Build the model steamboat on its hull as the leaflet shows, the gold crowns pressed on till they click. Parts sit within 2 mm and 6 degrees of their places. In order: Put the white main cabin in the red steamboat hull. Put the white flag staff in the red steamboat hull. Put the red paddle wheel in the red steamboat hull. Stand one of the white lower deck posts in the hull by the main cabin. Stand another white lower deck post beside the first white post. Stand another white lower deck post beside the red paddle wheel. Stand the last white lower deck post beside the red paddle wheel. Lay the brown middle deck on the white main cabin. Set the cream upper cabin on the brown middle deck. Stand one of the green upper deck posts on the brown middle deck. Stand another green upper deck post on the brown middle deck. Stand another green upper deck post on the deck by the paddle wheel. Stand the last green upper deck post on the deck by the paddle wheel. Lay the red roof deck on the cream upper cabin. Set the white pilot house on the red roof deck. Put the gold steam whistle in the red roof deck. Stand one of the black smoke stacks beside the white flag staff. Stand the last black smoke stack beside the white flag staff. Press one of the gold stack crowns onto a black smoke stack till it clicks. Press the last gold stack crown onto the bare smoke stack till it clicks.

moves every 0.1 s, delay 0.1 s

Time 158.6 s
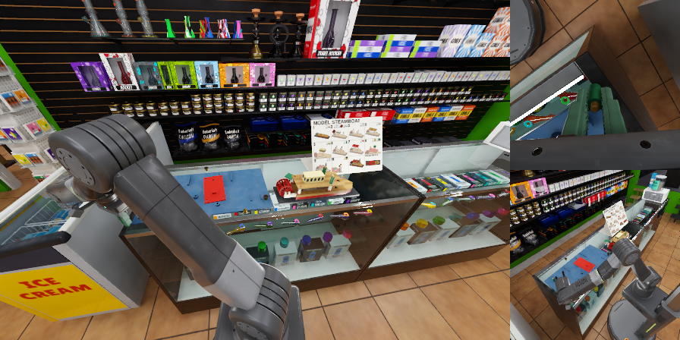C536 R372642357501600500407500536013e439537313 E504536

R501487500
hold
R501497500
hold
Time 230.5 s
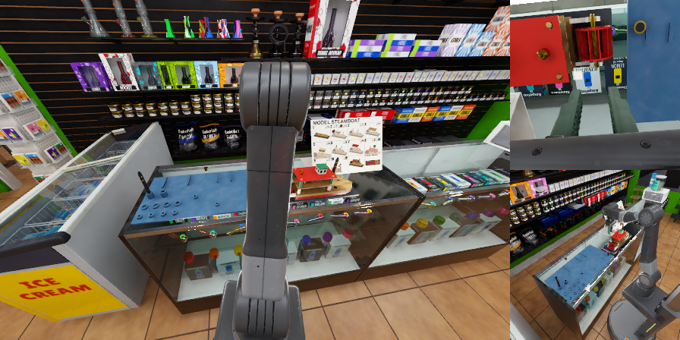C536 R527599408501600500401501485028e505519322 E504536

R444499494
R444499494
R444499494
R444499493
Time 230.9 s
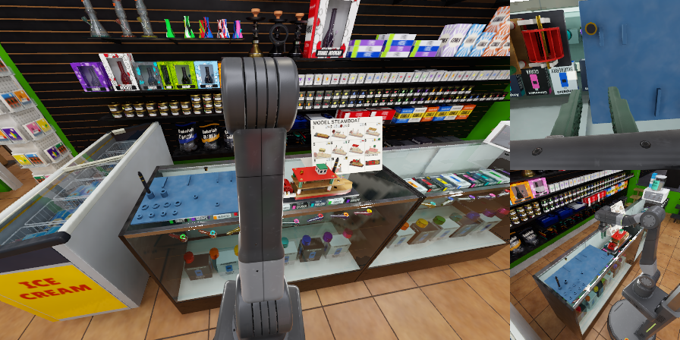C536 R503599406501600500401501485028e498517317 E504536

R445499493
R445499494
R445499494
R444499494
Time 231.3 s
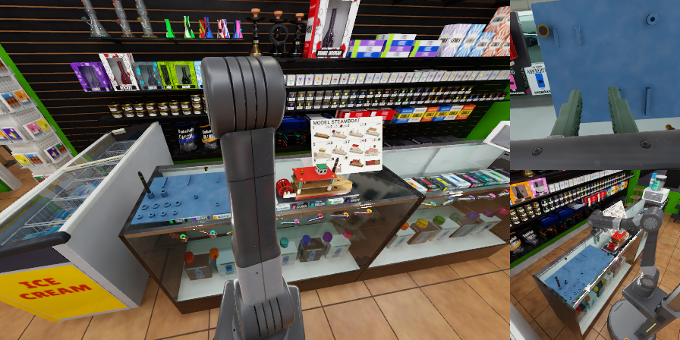C536 R480599404501600500401501485028e493517315 E504536

R444499494
R445500494
R445499494
R445499494
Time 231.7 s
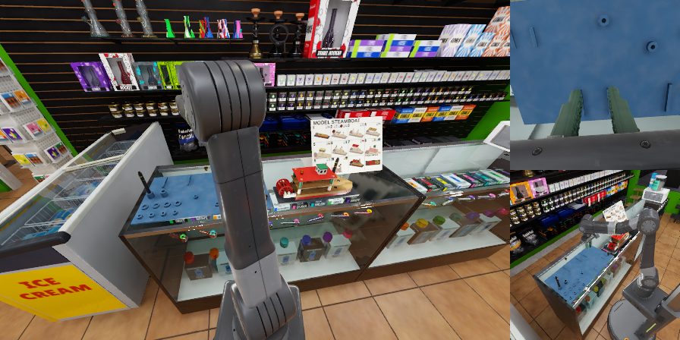C536 R456599402501600500401501485028e486518316 E504536

R445499494
R445499494
R445499494
R445499494
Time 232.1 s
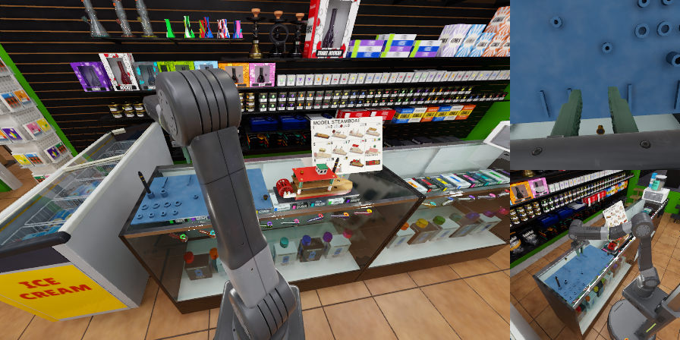C536 R432599400501600500401501485028e476521320 E504536

R445499494
R446499493
R446500494
R446499494
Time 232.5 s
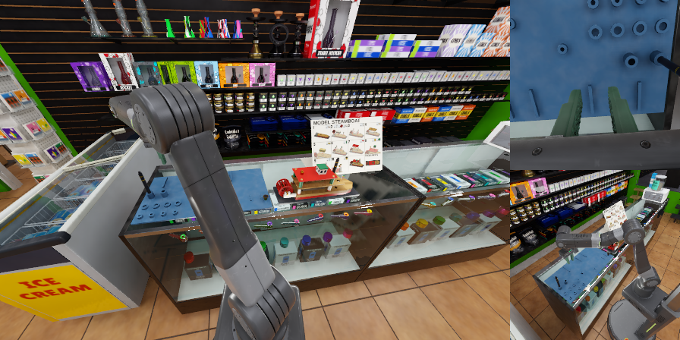C536 R408599397501600500401501485028e464526323 E504536

R446499494
R449500494
R456502494
R468506496
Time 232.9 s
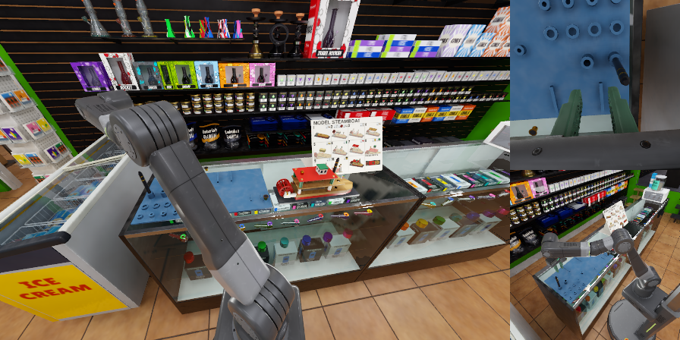C536 R385599395501600500401501485028e450535327 E504536

R480508497
R492505498
R498501499
R501499499
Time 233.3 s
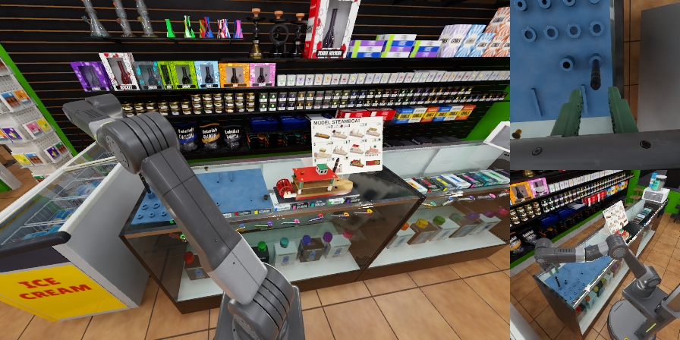C536 R378601395501600500401501485028e443541329 E504536

R501499499500500501500
hold
hold
hold
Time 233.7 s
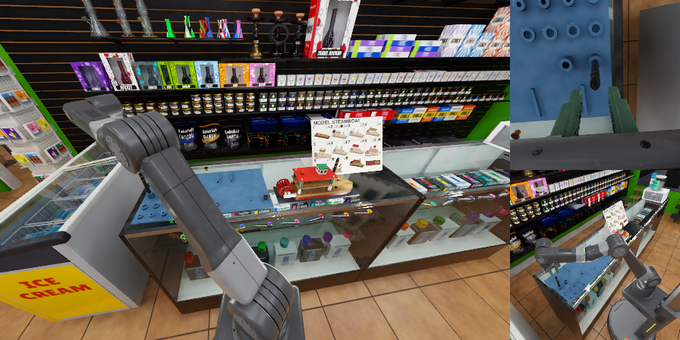C536 R378601395500600500401500485028e443540329 E504536

hold
R502499499
R503500498
R503499498
R502499499
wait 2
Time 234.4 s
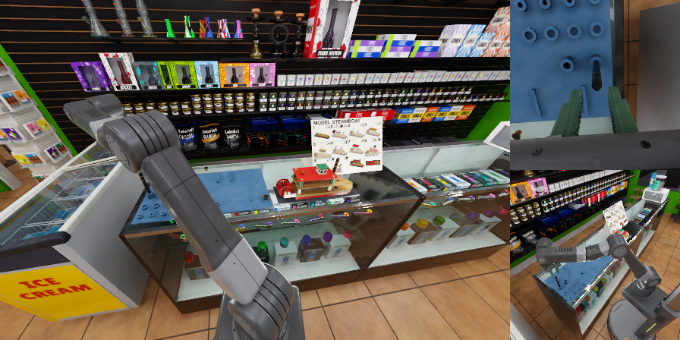C536 R378601394500600500401500485028e444540329 E504536

R500509500
R499519501
R499525501
R500526500
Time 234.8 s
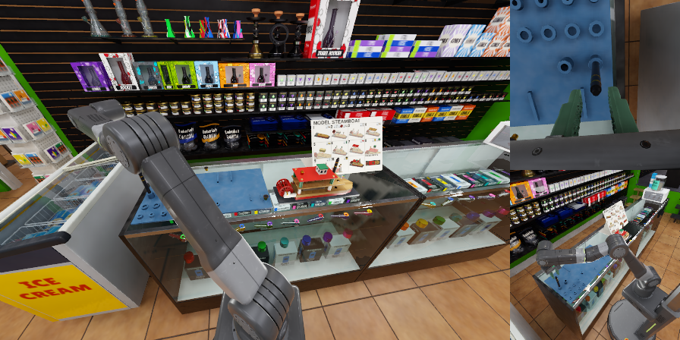C536 R378607395500600500401500485028e443541329 E504536

R501527499
R502526499
R501521499
R501515499
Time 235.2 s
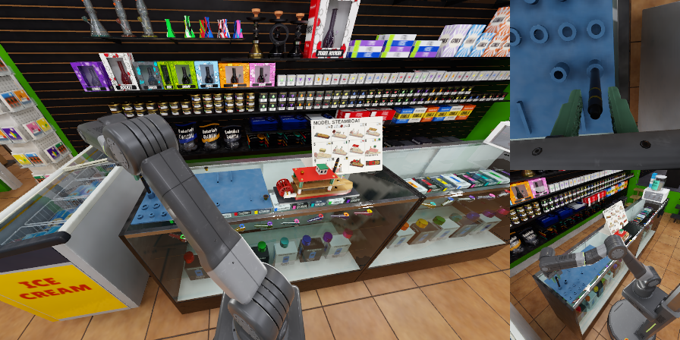C536 R378619395500600500401500485028e442542330 E504536

R501507499
hold
R501499499
R501499499500500500471
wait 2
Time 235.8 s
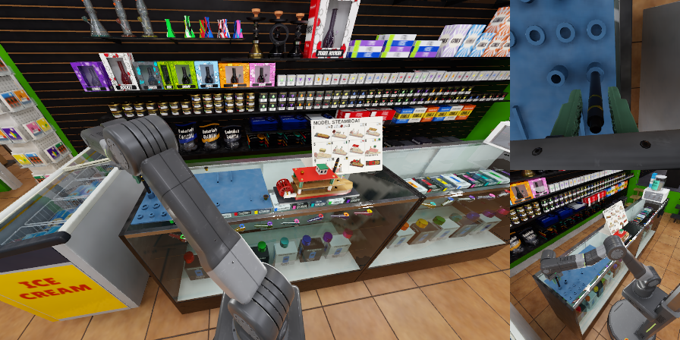C536 R378622395500600500401500485028e441543330 E504536

hold
hold
hold
R501496499
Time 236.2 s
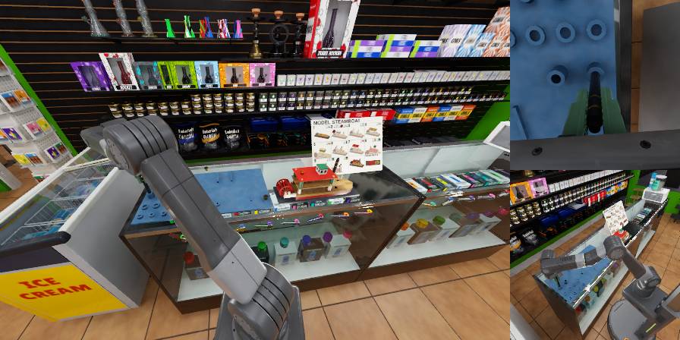C536 R378622395500600500401500485013e441543330 E504536

R501490499
R501483499
R501479499
R501480499
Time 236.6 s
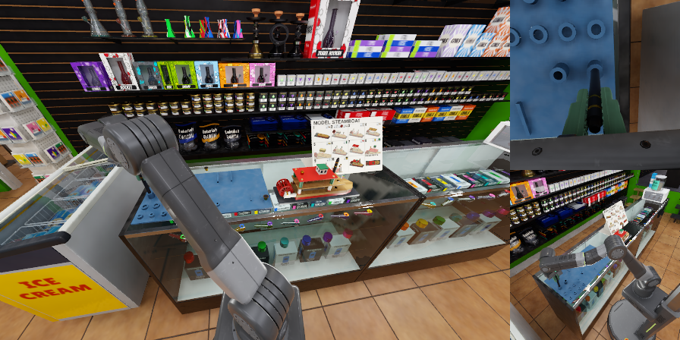C536 R378617395500600500401500485013e442542330 E504536

R501484499
R501489499
hold
hold
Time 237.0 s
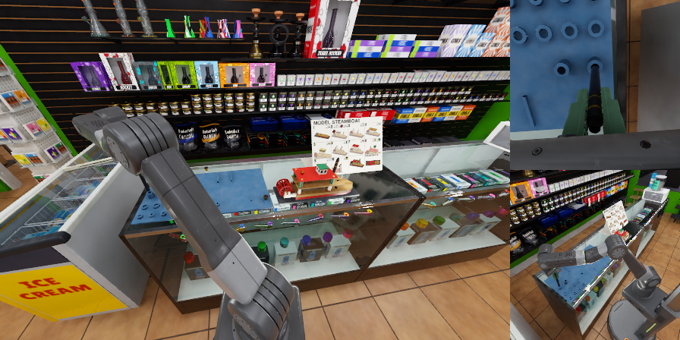C536 R377611395500600500401500485013e442541330 E504536

hold
R506488499
R512476499
R523471499
R533474500
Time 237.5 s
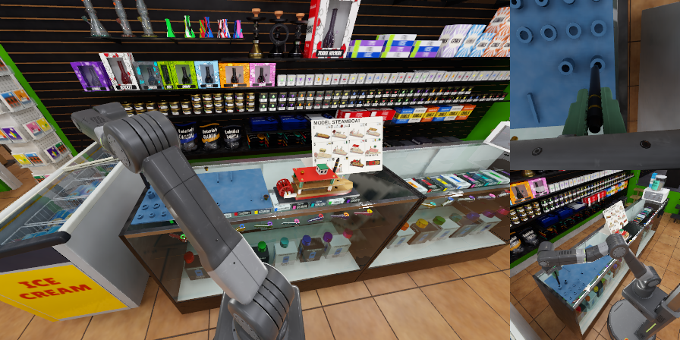C536 R380606395500600500401500485013e445540329 E504536

R544478501
R552482501
R557486501
R558488500
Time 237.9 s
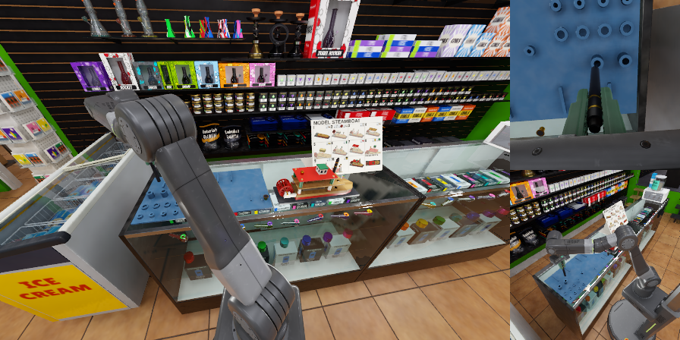C536 R397597396500600500401500485013e457530325 E504536

R558491500
R558492501
R558492501
R558492501
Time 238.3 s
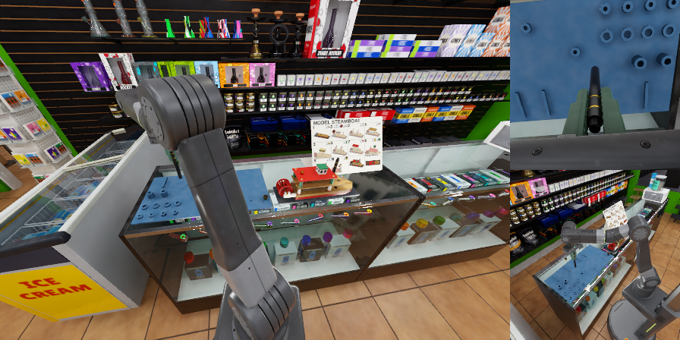C536 R421594396499600500401499485013e472522319 E504536

R558492500
R558492501
R558492501
R558493501
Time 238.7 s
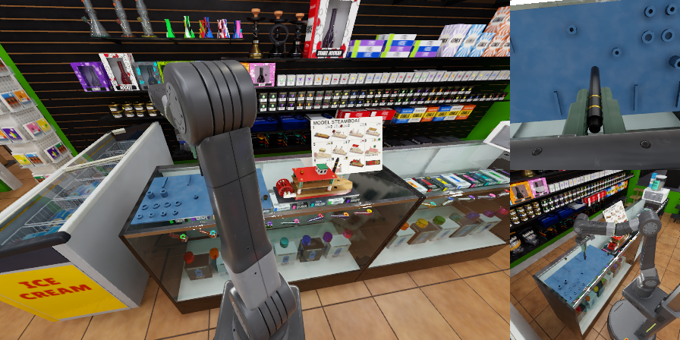C536 R445590397499600500401499485013e484518313 E504536

R558493501
R558492501
R558492501
R558492501
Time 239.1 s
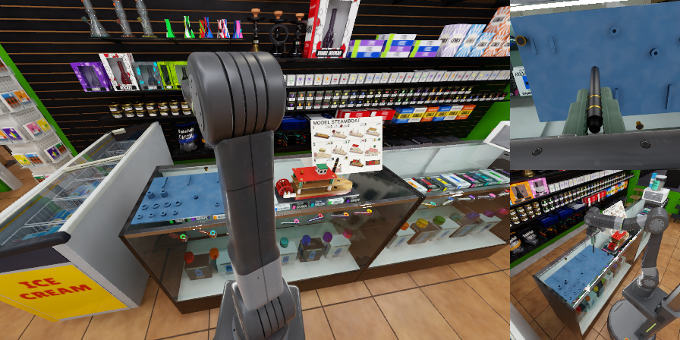C536 R470588397499600500401499485013e492516308 E504536

R558493501
R558493501
R558493501
R558492501
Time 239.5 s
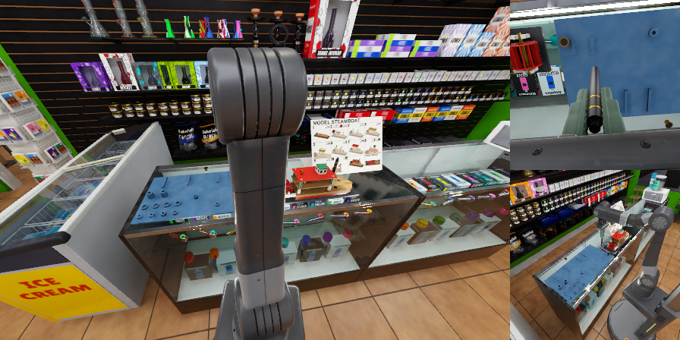C536 R494585398499600500401499485013e497515306 E504536

R558492501
R558493502
R558493502
R558493502
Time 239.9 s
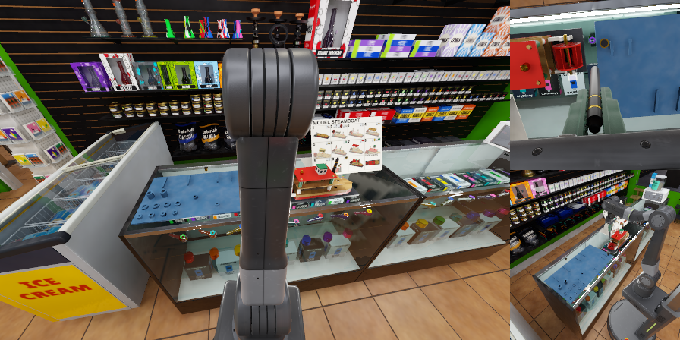C536 R519582398499600500401499485013e502515308 E504536

R558493501
R557494502
R557495502
R558496501
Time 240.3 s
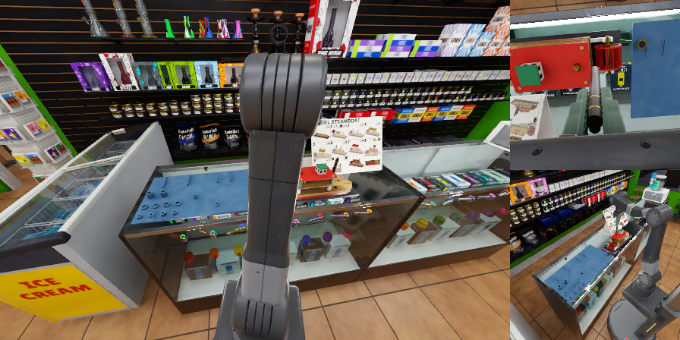C536 R543579399499600500401499485013e507517314 E504536

R558498501
R557500501
R555503501
R553506500
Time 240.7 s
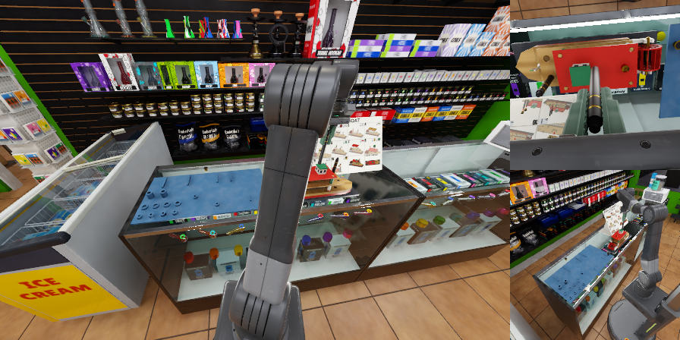C536 R568578399499600500401499485013e517520323 E504536

R546510500
R537514500
R526519500
R517523500
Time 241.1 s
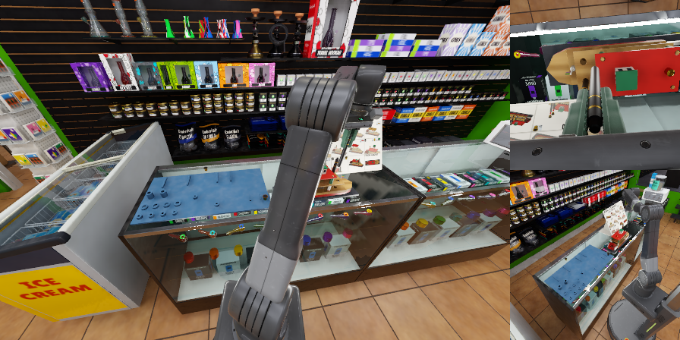C536 R588583400499600500401499485013e527526330 E504536

R508527499
R503529499501500499500
R500526499
R499520499
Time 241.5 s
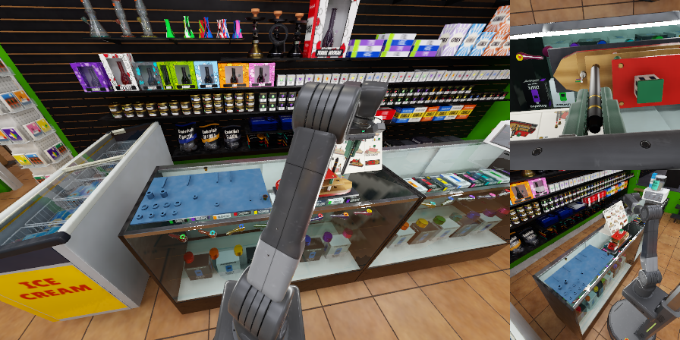C536 R593594400500600500401500485013e530527332 E504536

R498510499
hold
hold
R499499499
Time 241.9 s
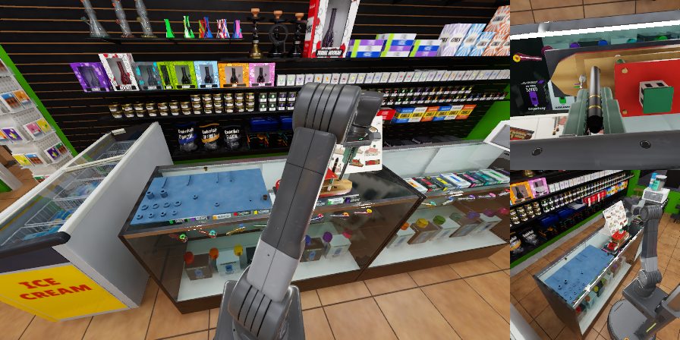C536 R593600400500600500401501485013e530528333 E504536

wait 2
R498499499
R497499499
R497499499
hold
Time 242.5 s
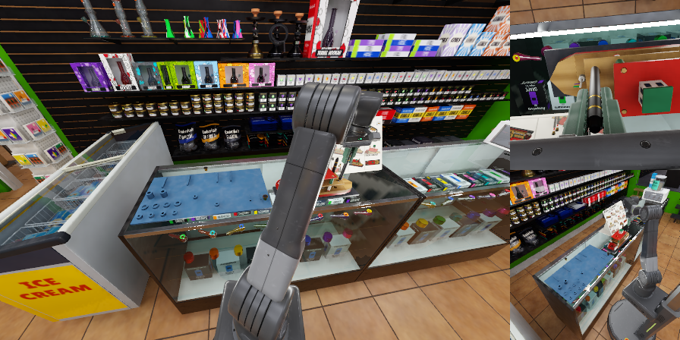C536 R593600400500600500401501485013e530528333 E504536

hold
R498501502499500500509
R497504505
R497506505
R498506502
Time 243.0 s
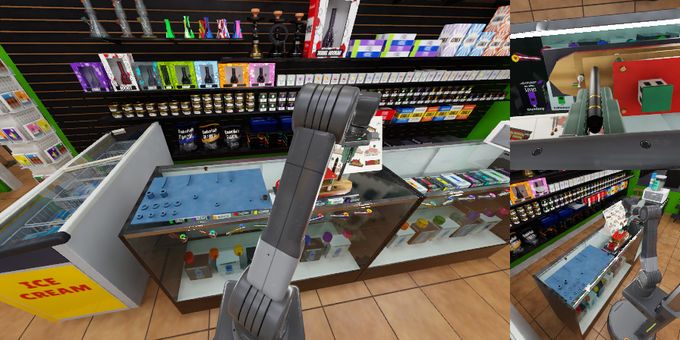C536 R593601401500600499401500485013e530528334 E504536

R499505499500500500509
R499505499500500500509
R499507499
R498509499
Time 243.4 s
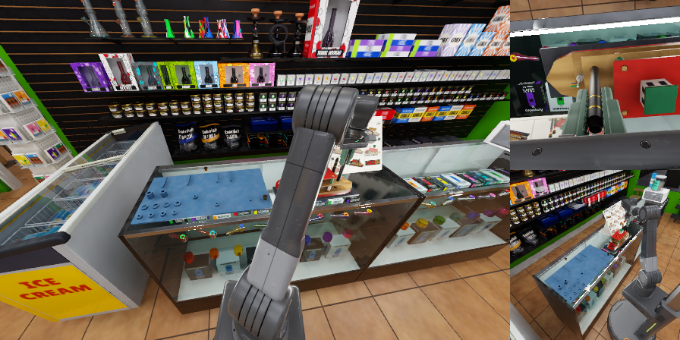C536 R592604402500600499401500485013e531529335 E504536

R499513499
R499515499500500500509
R499515498
R499512498
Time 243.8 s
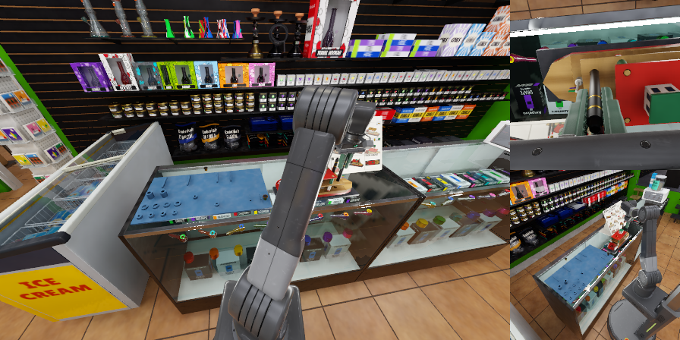C536 R592609402500600499401500485013e531530336 E504536

R499508499
R499507499
R499506499
R499506499
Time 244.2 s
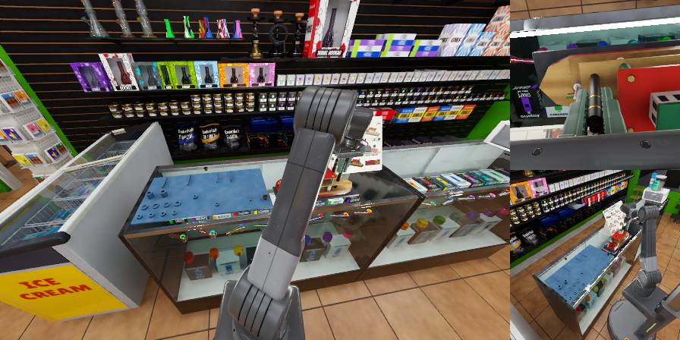C536 R592614402500600499401500485014e532530337 E504536

R499506499
R499505499
hold
R498500499
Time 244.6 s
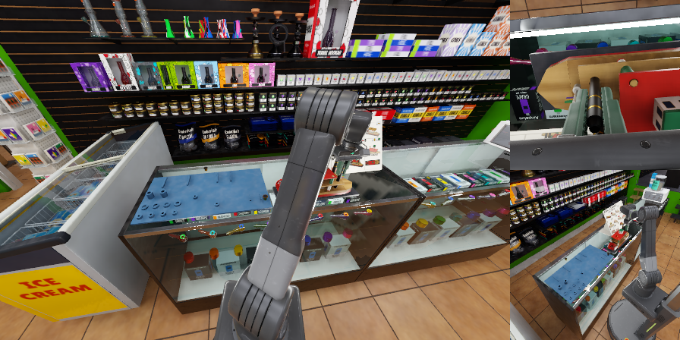C536 R593617402500600499401500485013e532531338 E504536

hold
hold
R499499499500500500514
R499499499500500500507
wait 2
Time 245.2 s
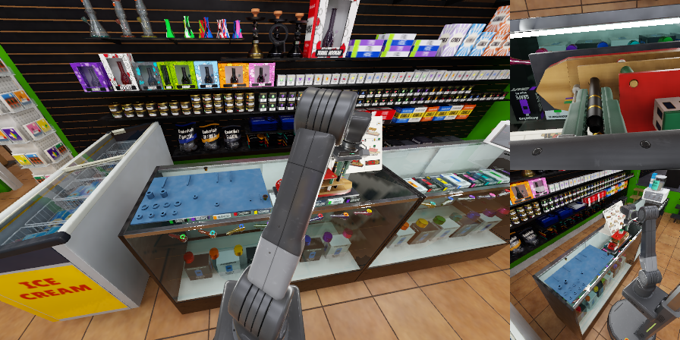C536 R592617402500600499401500485013e532531338 E504536

hold
hold
hold
hold
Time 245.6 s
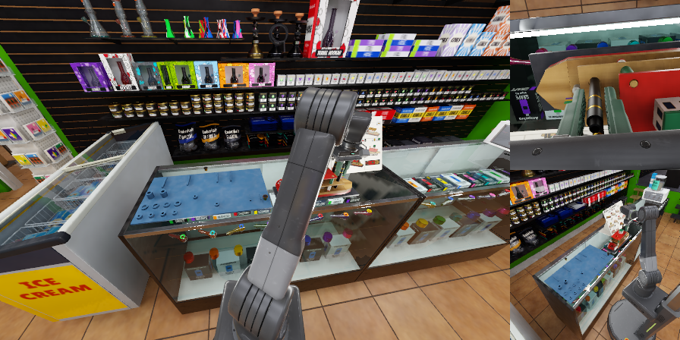C536 R592617402500600499401500485020e532531338 E504536

R499489499
R499478499
R499472499
R498472499
R497473499
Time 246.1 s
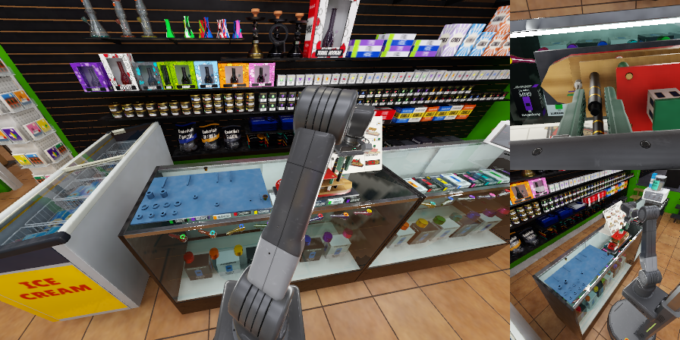C536 R592610402500600499401500485020e531530336 E504536

R494474500
R483479504
R471487507501500499517
R459496511
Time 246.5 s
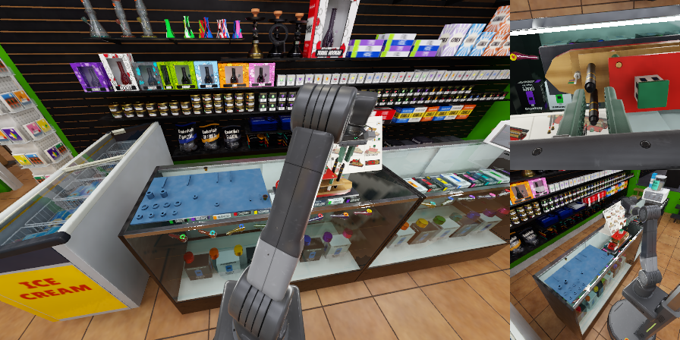C536 R589600403500600499401500485020e529528334 E504536

R451503513500500500500
R447508515
R447510514
R447511514
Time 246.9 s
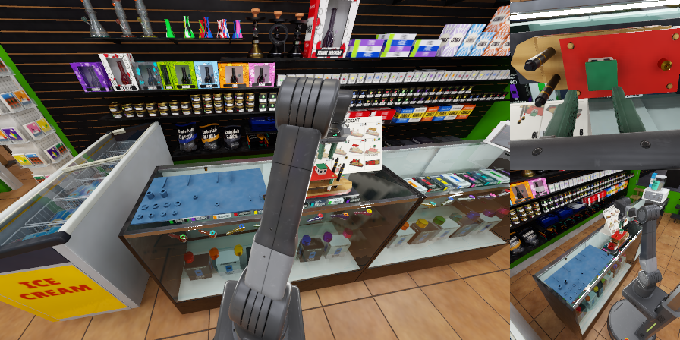C536 R570601409501600499401501485037e520525333 E504536

R447512514
R447512514
R447511514
R447511515
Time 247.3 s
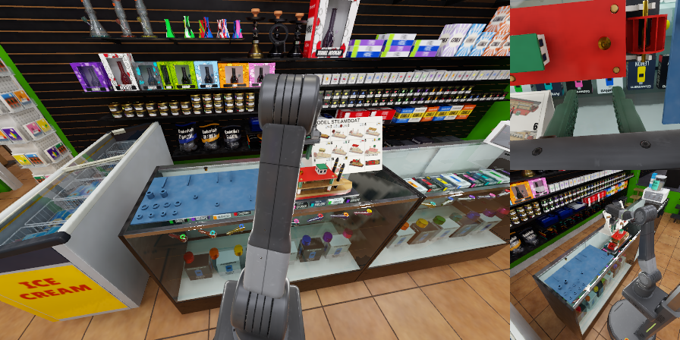C536 R548606415501600499401501485037e512524334 E504536

R447511515
R448512514
R448512514
R448512514
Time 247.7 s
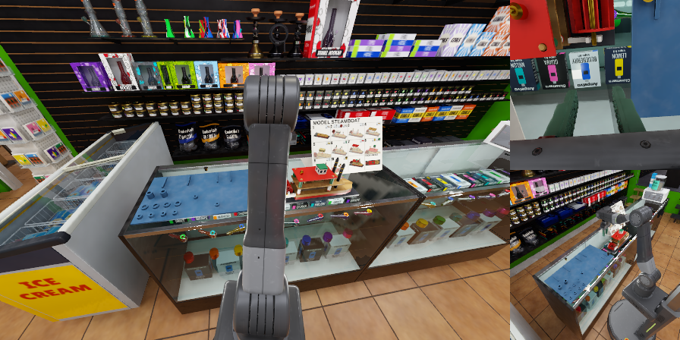C536 R526611422501600499401501485037e504525337 E504536

R448511514
R448511514
R448511515501500501500
R448512515
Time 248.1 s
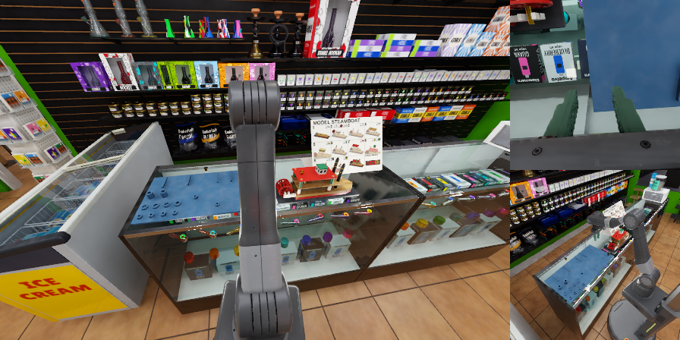C536 R504616429501600499401501485037e496528342 E504536

R448512514
R448512514
R448511514
R448511515
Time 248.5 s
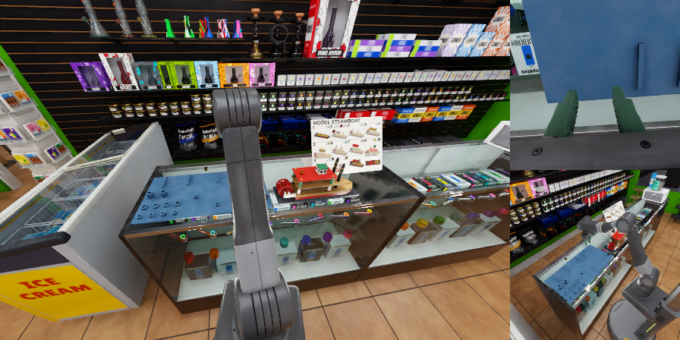C536 R481622436501600500401501485037e486533348 E504536

R448512515
R448512514
R448511514
R449511514
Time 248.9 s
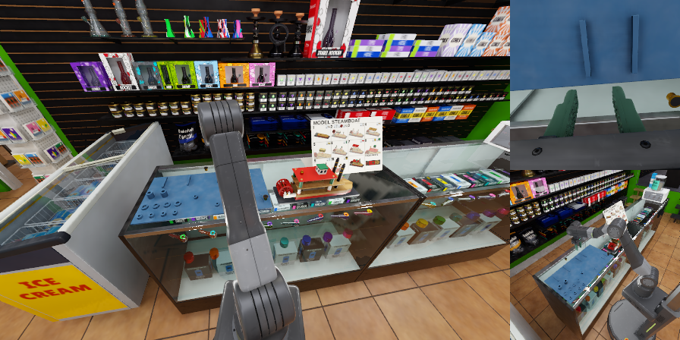C536 R459627442501600500401501485037e475542355 E504536

R450512514
R453512513
R459512512
R471512508
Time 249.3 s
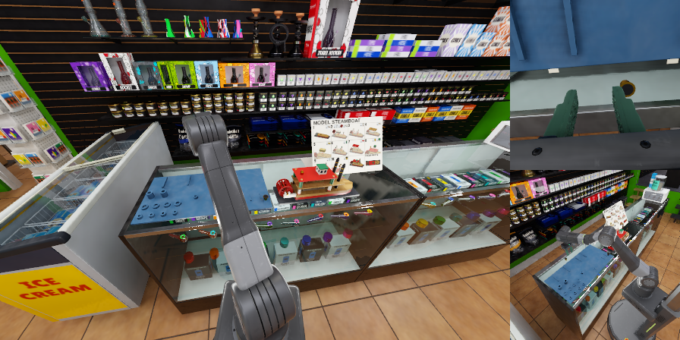C536 R437632449501600500401501485037e463554362 E504536

R483512504
R493507501
hold
R501499499501500500500
